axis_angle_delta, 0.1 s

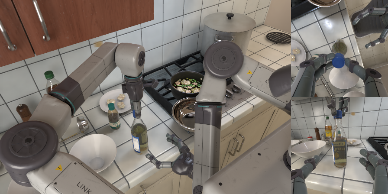R 395 53 1031, 97 21 -12, 21 -98 0, 96, tips 0 -57 146, 12 56 147, -12 56 147. L 508 77 1146, 0 0 -100, -91 40 0, 21, tips 0 19 144, 12 -18 146, -12 -20 146. Camera -12 345 1724, 65 -38 -66, -54 -84 -5

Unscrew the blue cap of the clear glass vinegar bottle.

right position: 2.6 0.6 -0.6; gripper: 8.6; thumb: 0.0 0.5 0.0; index: 0.0 -0.4 0.0; middle: 0.0 -0.4 0.0
left position: 0.0 0.0 0.1; rotation: 0.96 0.29 0.05 0.1; gripper: 0.6; thumb: 0.0 -2.7 -1.4; index: 0.0 2.2 -0.9; middle: 0.0 2.4 -1.0
